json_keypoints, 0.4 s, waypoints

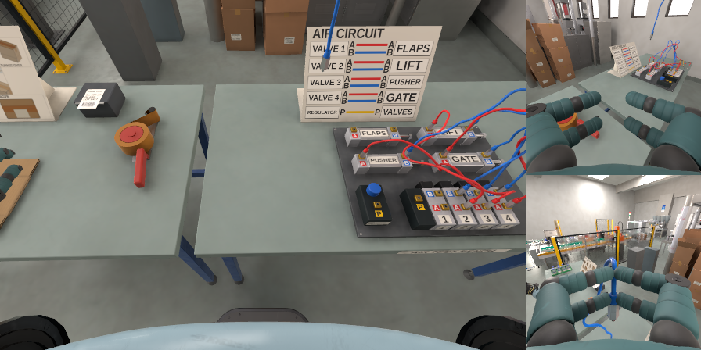R 517 -172 1619, 60 80 -6, 80 -60 1, 0, tips 19 -7 109, 19 8 109, -19 10 107, -19 -10 108. L 374 401 1164, 67 -71 -21, -73 -68 1, 26, tips 19 21 109, 19 -21 109, -19 -21 109, -19 21 109. Base. Head 0 57. Camera 123 1 1478, 54 0 -84, 0 -100 0
{"right": {"points": [445.3, -267.4, 1625.6, 509.3, -165.7, 1618.7, 525.3, -177.8, 1618.8], "thumb": [18.6, -6.6, 108.7], "index": [18.6, 8.1, 108.8], "middle": [-18.6, 10.2, 107.4], "ring": [-18.6, -10.3, 107.7]}, "left": {"points": [293.9, 486.5, 1189.5, 357.1, 384.9, 1164.5, 391.0, 416.6, 1164.2], "thumb": [18.6, 21.1, 109.2], "index": [18.6, -21.5, 109.2], "middle": [-18.6, -21.2, 108.7], "ring": [-18.6, 21.2, 109.0]}, "base": [0.0, 0.0, 0.000], "head": [0.000, 0.997]}

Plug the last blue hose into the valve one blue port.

{"right": {"points": [445.5, -267.8, 1625.6, 509.6, -166.1, 1618.7, 525.6, -178.2, 1618.8], "thumb": [18.6, 2.5, 101.1], "index": [18.6, -5.6, 97.9], "middle": [-18.6, -1.6, 98.7], "ring": [-18.6, 1.9, 98.6]}, "left": {"points": [294.1, 486.2, 1189.6, 357.2, 384.6, 1164.5, 391.2, 416.5, 1164.2], "thumb": [18.6, 21.7, 109.2], "index": [18.6, -22.4, 108.9], "middle": [-18.6, -21.0, 108.7], "ring": [-18.6, 21.6, 109.0]}, "base": [-9.5, 24.7, 0.000], "head": [-0.002, 0.996]}
